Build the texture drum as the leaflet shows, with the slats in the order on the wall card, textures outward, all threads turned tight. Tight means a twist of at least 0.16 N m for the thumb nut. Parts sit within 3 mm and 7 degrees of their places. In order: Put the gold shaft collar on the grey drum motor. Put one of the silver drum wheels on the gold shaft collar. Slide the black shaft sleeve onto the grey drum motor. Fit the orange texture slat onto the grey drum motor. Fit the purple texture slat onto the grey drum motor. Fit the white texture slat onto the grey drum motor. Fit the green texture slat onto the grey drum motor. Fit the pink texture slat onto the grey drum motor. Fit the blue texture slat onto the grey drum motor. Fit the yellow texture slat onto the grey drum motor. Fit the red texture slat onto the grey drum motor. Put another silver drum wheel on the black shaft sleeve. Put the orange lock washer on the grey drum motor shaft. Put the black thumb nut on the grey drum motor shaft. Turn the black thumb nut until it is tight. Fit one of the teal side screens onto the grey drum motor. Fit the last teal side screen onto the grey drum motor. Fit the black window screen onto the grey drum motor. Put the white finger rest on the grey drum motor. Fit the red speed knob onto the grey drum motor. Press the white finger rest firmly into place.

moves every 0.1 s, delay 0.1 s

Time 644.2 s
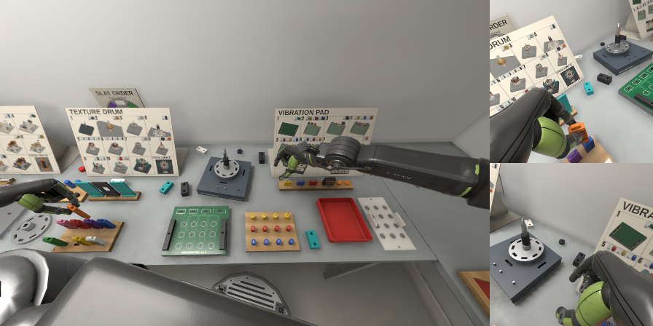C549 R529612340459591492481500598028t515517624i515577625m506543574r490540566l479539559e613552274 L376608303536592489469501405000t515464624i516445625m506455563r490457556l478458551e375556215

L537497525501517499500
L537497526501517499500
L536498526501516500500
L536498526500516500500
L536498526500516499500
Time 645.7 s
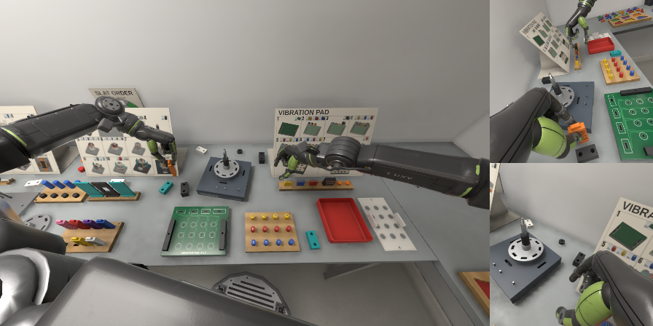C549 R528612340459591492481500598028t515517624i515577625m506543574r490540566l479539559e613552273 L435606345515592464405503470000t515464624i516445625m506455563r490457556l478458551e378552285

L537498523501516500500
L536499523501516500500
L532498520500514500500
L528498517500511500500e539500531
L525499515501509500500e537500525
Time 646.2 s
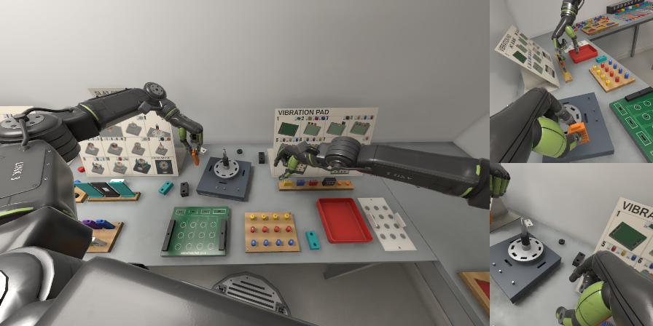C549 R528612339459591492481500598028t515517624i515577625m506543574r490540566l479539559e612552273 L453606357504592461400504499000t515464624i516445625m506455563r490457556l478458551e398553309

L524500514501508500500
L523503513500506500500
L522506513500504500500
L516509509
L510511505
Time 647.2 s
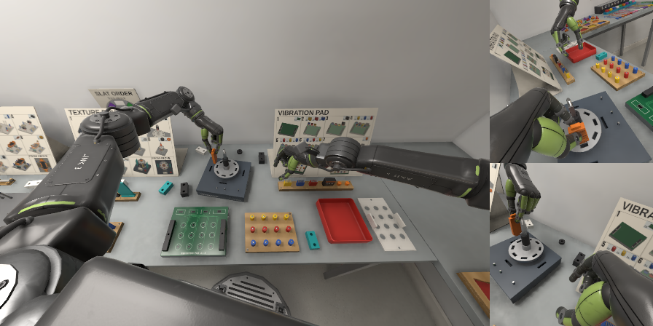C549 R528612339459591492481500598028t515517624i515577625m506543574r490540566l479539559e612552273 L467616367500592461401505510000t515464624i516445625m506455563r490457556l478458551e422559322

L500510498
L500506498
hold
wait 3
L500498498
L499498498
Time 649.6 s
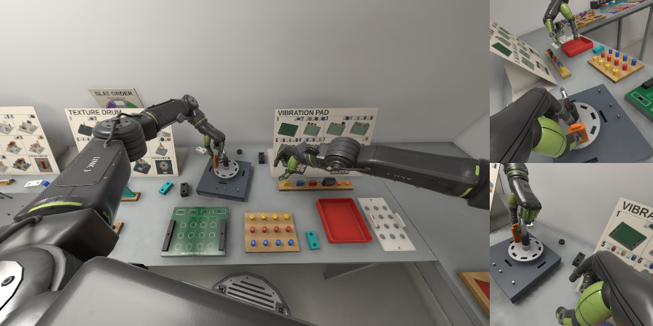C549 R528612339459591492481500598028t515517624i515577625m506543574r490540566l479539559e612552273 L467624366498592462401503513000t515464624i516445625m506455563r490457556l478458551e425563322

L501501498
L500501498
L500501498
hold
hold
L501502498
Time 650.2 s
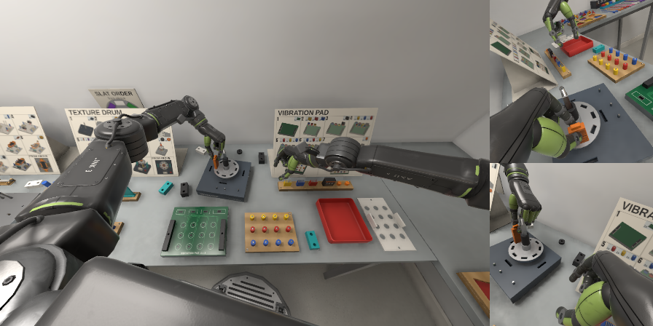C549 R528612339459591492481500598028t515517624i515577625m506543574r490540566l479539559e612552273 L468624367498592462401503513000t515464624i516445625m506455563r490457556l478458551e426564322

hold
L501503498
hold
L500504497
hold
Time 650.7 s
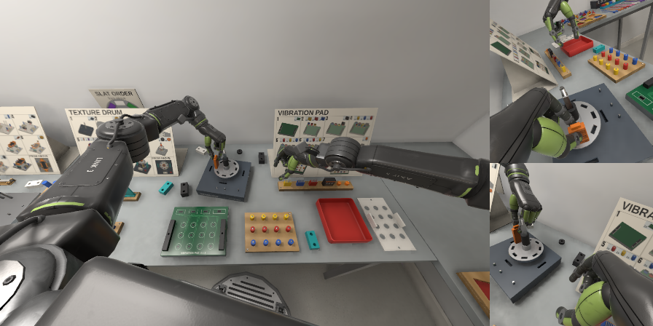C549 R528612339459591492481500598028t515517624i515577625m506543574r490540566l479539559e612552273 L468624367498592462401503513000t516464624i516445625m506455563r490457556l478458551e427564323

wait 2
L500502498
L500501498
L500500497
L499499497
L499498498
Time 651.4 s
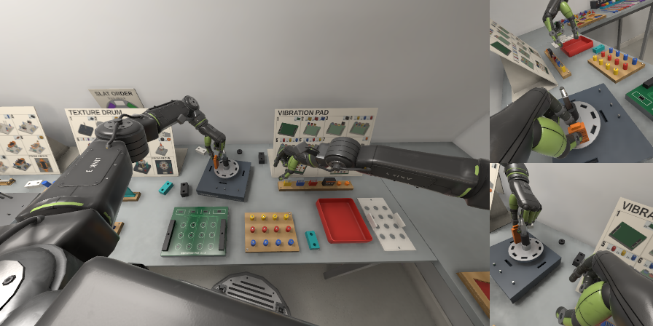C549 R528612339459591492481500598028t515517624i515577625m506543574r490540566l479539559e612552273 L468624367498592462401503513000t516464624i516445625m506455563r490457556l478458551e426564322

L500497498
L500497498
hold
hold
hold
L501500499
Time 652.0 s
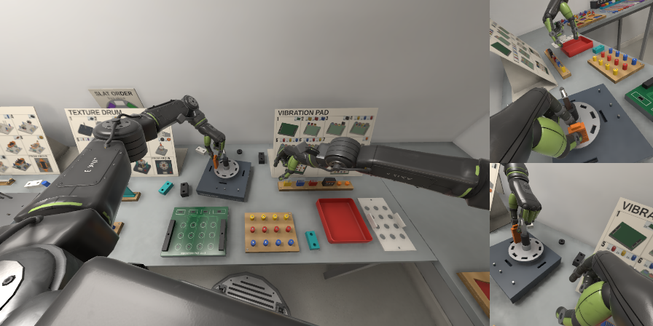C549 R528612339459591492481500598028t515517624i515577625m506543574r490540566l479539559e612552273 L468624366498592462401503513000t516464624i516445625m506455563r490457556l478458551e425564322

L501501499
L501501498
hold
hold
Lt503477491i504522490
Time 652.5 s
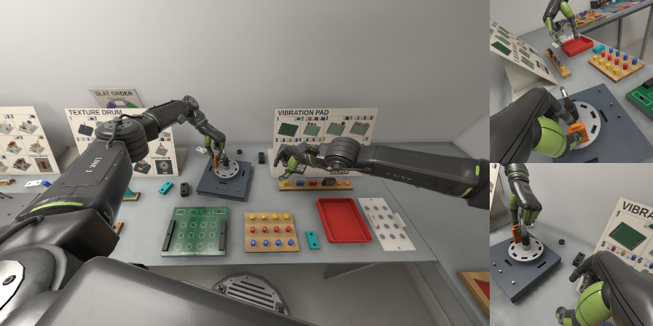C549 R528612339459591492481500598028t515517624i515577625m506543574r490540566l479539559e612552273 L468624367498592462401503513000t516464624i516445625m506455563r490457556l478458551e426564322

Lt501492497i501508497
L500500498t500501500i500499500
Lt500503500i499497500
Lt500505500i499495500
Li499494500m500501505r500502504l501502502
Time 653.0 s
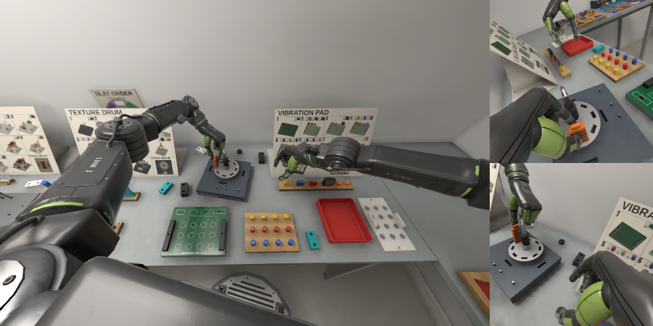C549 R528612339459591492481500598028t515517624i515577625m506543574r490540566l479539559e612552273 L468624367498592462401503513004t516467624i516442626m506455563r490457556l478458551e426564322

Lt500502500m500501504r500501503l500501503
Li500498500m500501507r500502507l501502505
Lt500499500m500500504r500500504l500500504
Lm500499504r500500502l500500502
Lm500500502r500500502l500500502
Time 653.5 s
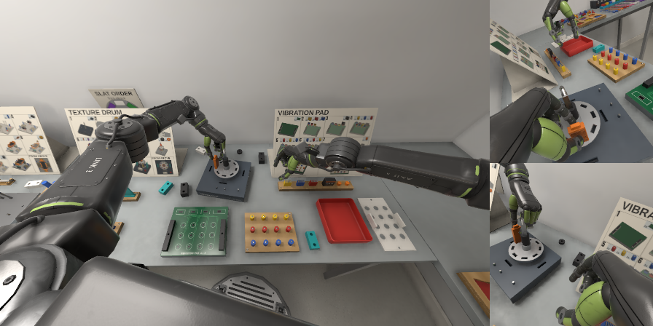C549 R528612339459591492481500598028t515517624i515577625m506543574r490540566l479539559e612552273 L468625367498592462401503513008t516470624i515437626m507456570r490459562l478460557e426564322

Lm500500502
Lm500500502r500500502l500500502
L500498498m500500502r500500502
L501492500l500500501
L501485501501500501500m500500501r500501501
L500482501501501502500r500501501l501501501
L497483500501501502500
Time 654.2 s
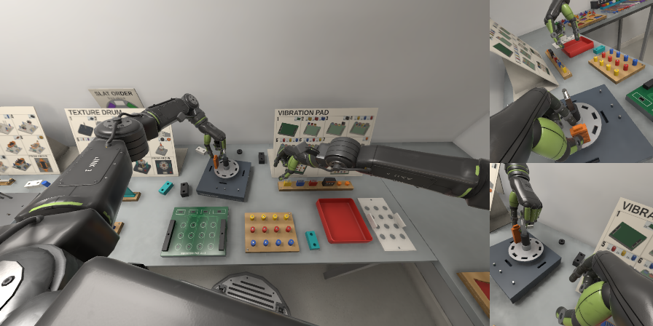C549 R528612339459591492481500598028t515517624i515577625m506543574r490540566l479539559e612552273 L468622367497592462401502513007t516469624i516437626m507456574r490459566l478460559e426563322

L493487496501501501500
L486492491500502501500
L477496485500504500500e478494492
L471497480500505500500t499505500i499496500e472494490
L467497477500506500500e469495486
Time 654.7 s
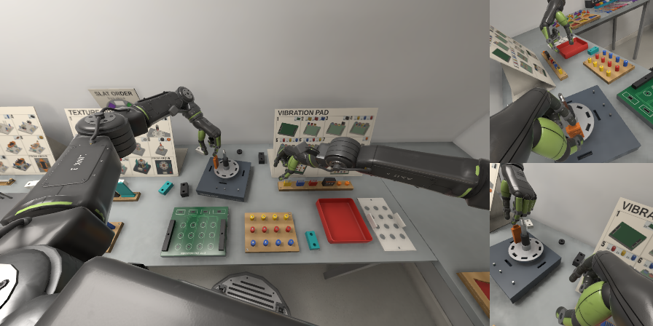C549 R528612339459591492481500598028t515517624i515577625m506543574r490540566l479539559e612552273 L462616364493593463402500518007t516469624i516437626m507456574r490460566l479461560e418559320

L465497475500506500500e469496485
L466498474500506500500t500501500i500498500
L466498474499506500500
L466499474499506500500
L464499475500506500500
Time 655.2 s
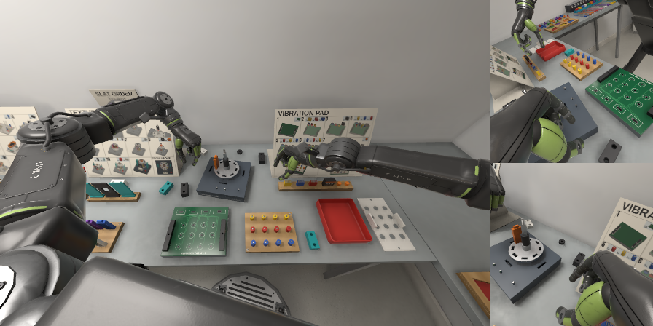C549 R528612339459591492481500598028t515517624i515577625m506543574r490540566l479539559e612552273 L443616352489593464404500529014t515474624i515433626m507456574r490460566l479461560e401557311

L464498475500506500500
L464497475500506500500
L464498475499507500500
L465499475499508501500e484495483
L466500475500509501500
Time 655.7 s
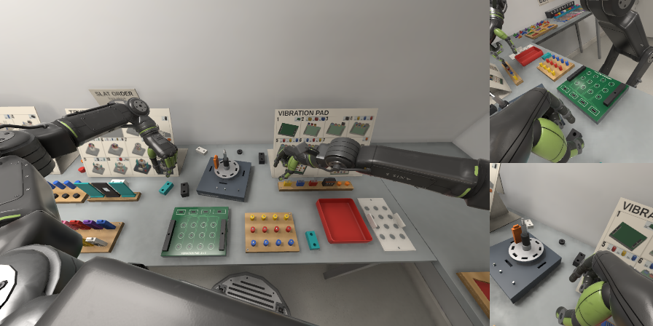C549 R528612339459591492481500598028t515517624i515577625m506543574r490540566l479539559e613552273 L422616339486593466408500540014t515474624i515433626m507456574r490460566l479461560e387556299

L466500475500511500500
L466501475499514500500
L468501477499516500500
L472501479500516500500
L476501481500517501500
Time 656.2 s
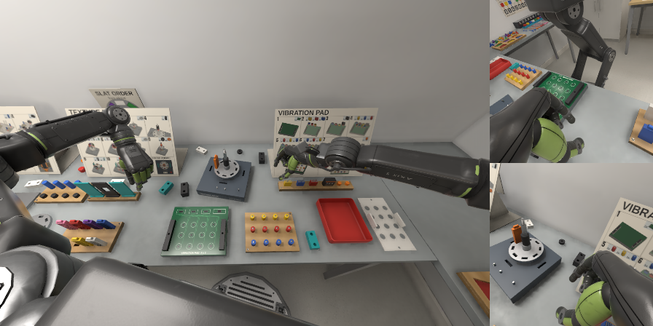C549 R528612340459591492481500598028t515517624i515577625m506543574r490540566l479539559e613552273 L403617326478593470420501560014t515474624i515433626m507456574r490460566l479461560e380554289

L477501482500518501500
L478501483500517500500
L478501482500517500500
L478501482500517501500
L479502483500517501500
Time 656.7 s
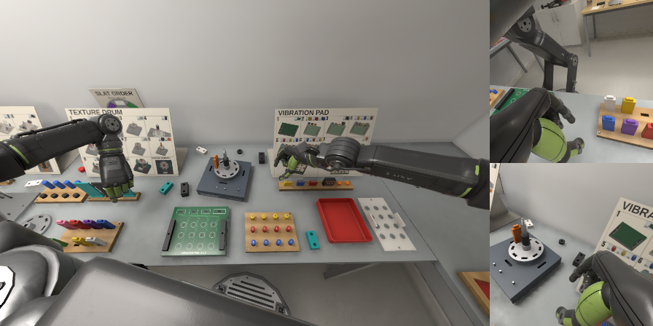C549 R529612340459591492481500598028t515517624i515577625m506543574r490540566l479539559e613552273 L390618316470593479444500583014t515474624i515433626m507456574r490460566l479461560e375554281

L479502483500518500500
L479502483500518500500
L478503483500517500500
L478502483500516501500
L480502484500516501500
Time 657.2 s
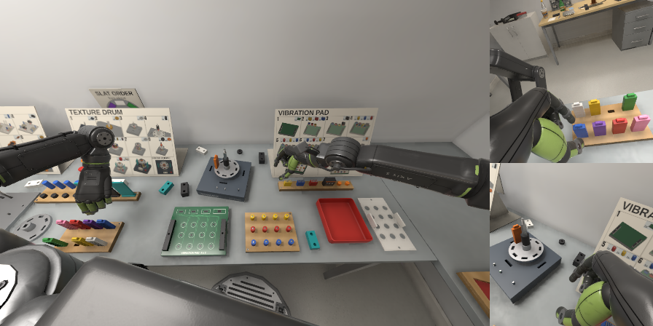C549 R529612340459591492481500598028t515517624i515577625m506543574r490540566l479539559e613552273 L377620308464593491474500597014t515474624i515433626m507456574r490460566l479461560e372553271

L484503487500513500500
L488505490500510500500
L492509493500507500500
L496514495500504500500
L498516497
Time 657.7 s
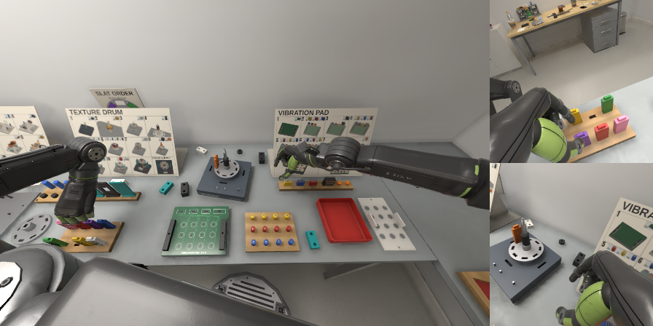C549 R529612340459591492481500598028t515517624i515577625m506543574r490540566l479539559e613552273 L369623303463593499496500600014t515474624i515433626m507456574r490460566l479461560e369552264

L500515499
L501508499
hold
hold
hold
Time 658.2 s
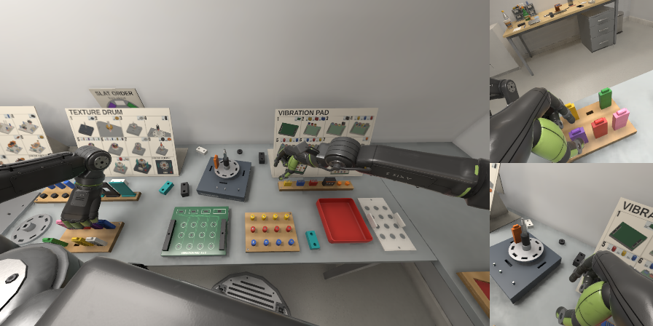C549 R529612340459591492481500598028t515517624i515577625m506543574r490540566l479539559e613552273 L368630302463593499498500600014t515474624i515433626m507456574r490460566l479461560e370553265

hold
hold
L501499500
hold
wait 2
L502502498
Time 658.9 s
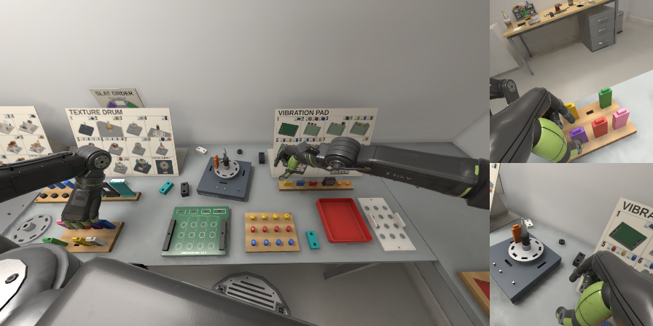C549 R529612340459591492481500598028t515517624i515577625m506543574r490540566l479539559e613552273 L368630302463593499498500600014t515474624i515433626m507456574r490460566l479461560e370553266

L502505498500499501500
L502507498500498501500
L502507498500498500500
L502506498500498500500
L502505498
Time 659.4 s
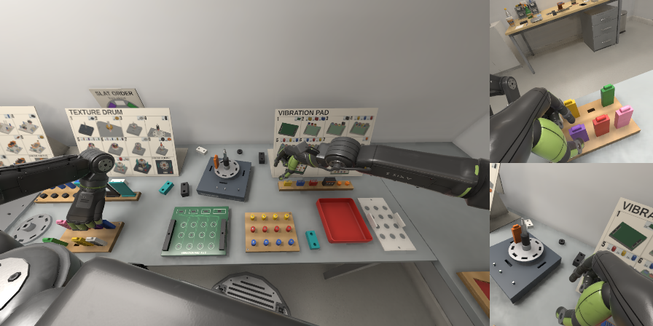C549 R529612340459591492481500598028t515517624i515577625m506543574r490540566l479539559e613552273 L369633302462593498495500600014t515474624i515433626m507456574r490460566l479461560e370553267

L501503498500499500500
L501500499
hold
hold
Lt500495500i500506500
hold
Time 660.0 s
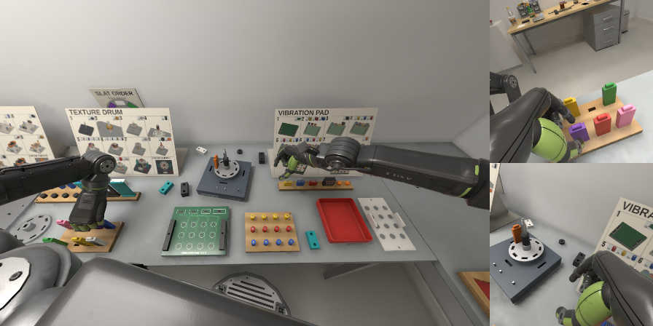C549 R529612340459591492481500598028t515517624i515577625m506543574r490540566l479539559e613552273 L369635302462593497494500600014t515474624i515433626m507456574r490460566l479461560e371554268

Li500506500
Lt500497500i501506500
Lt500497500i501506500
Lt500497500i501506500
Lt500496500i501506500
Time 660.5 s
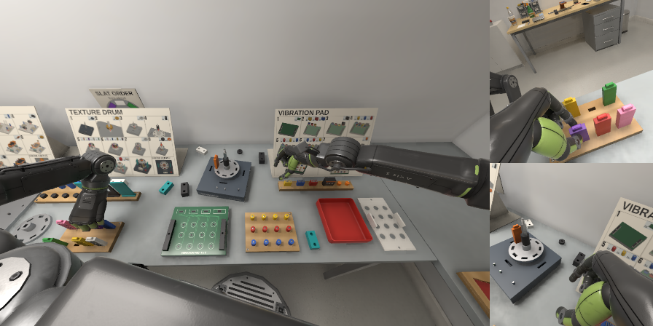C549 R529612340459591492481500598028t515517624i515577625m506543574r490540566l479539559e613552273 L369635302462593497494500600003t515467624i516443626m507456574r490460566l479461560e371554268

Lt501495499i501507498
Lt502484494i503517492m500500498r500500497l500500498
Lt503473488i505527485m500500497
Lt504470486i506528484m500500497r500500497l501500497
Li505529485m500500497r500500497
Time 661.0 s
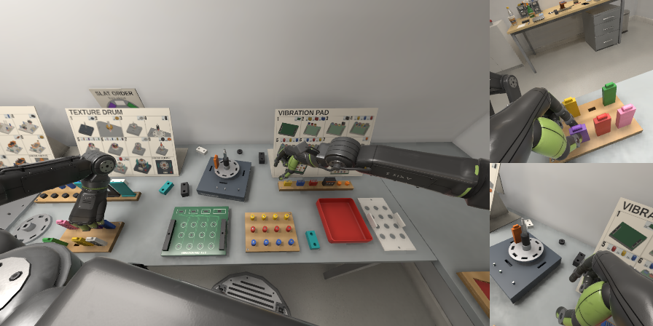C549 R529612340459591492481500598028t515517624i515577625m506543574r490540566l479539559e613552273 L369635302462593497494500600000t515465624i517446625m507456572r490460564l479461558e371554268

Lt504471487m500500497r500500497l501499497
Lm500500497r500500497
Li506530484m500500497r500500497l500500498
Lm500500497r500499497l500500498
L500495499
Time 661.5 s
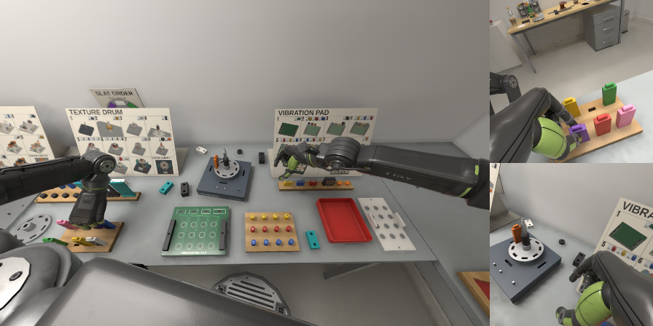C549 R529612340459591492481500598028t515517624i515577625m506543574r490540566l479539559e613552273 L369635302462593497494500600000t515465624i516445626m507456567r490460559l479460554e371554268

L500491499m500500497r500499498l500499498
L500490499
L500489499
L501485499m500499499r500499499l500499499
L501480499
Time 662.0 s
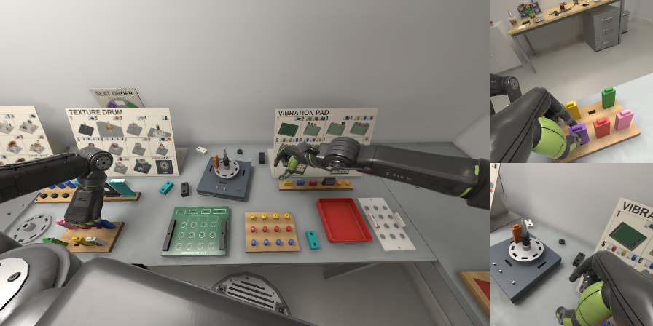C549 R529612340459591492481500598028t515517624i515577625m506543574r490540566l479539559e613552273 L369630302462593497494500600000t515465624i516445626m507456564r490459557l479459552e370553267

L501474499
L500470499r499499499
L501475500500497501500
L502483500500495501500
L503487501500495500500
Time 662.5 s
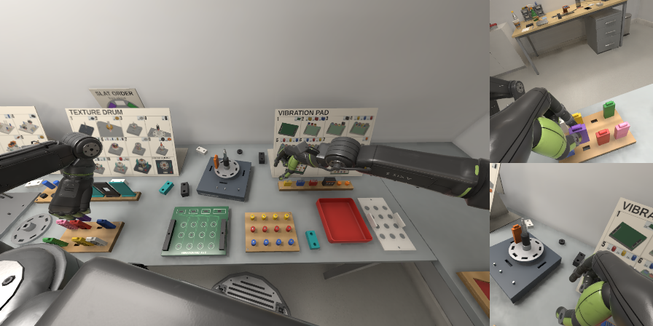C549 R529612340459591492481500598028t515517624i515577625m506543574r490540566l479539559e613552273 L369618302462592496491500600000t515465624i516445626m507455563r490458556l478459551e369552262

L504487502500494500500
L505490503500491500500
L508493504500488500500
L509495506500485500500
L509497506500483500500
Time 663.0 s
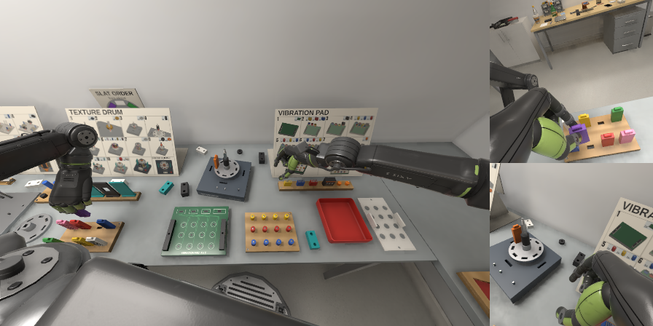C549 R529612340459591492481500598028t515517624i515577625m506543574r490540566l479539559e613552273 L372613304464593490474500597000t515465624i516445626m507455563r489458556l478459551e370549265

L509498506500482500500
L509498506500482500500e502505508
L509498505500482500500e502506507
L510498505500482500500e502507505
L509499505500483500500e501508504
